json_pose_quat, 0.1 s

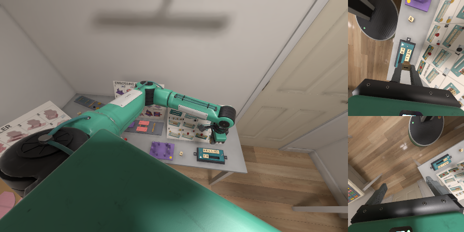R 407 -411 494, 0 0 -100, 0 100 0, 110. L 481 -11 237, 0 0 -100, 89 45 0, 23. Base. Head 29 52. Camera 122 34 823, 54 30 -78, 48 -88 0
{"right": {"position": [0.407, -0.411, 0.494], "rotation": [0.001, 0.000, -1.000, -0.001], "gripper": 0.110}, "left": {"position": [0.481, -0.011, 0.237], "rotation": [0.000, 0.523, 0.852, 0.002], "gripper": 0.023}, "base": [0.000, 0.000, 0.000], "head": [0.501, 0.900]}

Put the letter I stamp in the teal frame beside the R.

{"left": {"position": [0.477, -0.033, 0.192], "rotation": [0.000, 0.541, 0.841, 0.002], "gripper": 0.000}, "base": [0.000, 0.000, 0.001]}
